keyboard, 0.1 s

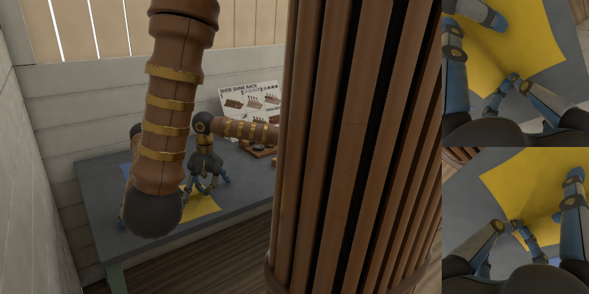R -63 623 922, 0 100 0, -71 0 70, 0, tips 0 3 175, 123 0 175, 0 23 175, -123 0 175. L -243 623 821, 0 100 0, 64 0 -77, 0, tips 0 -6 176, 128 0 172, 0 -25 176, -118 0 176. Base. Camera 640, -1 42 91, 100 1 0

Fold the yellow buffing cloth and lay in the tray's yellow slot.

R> r2 L> r2
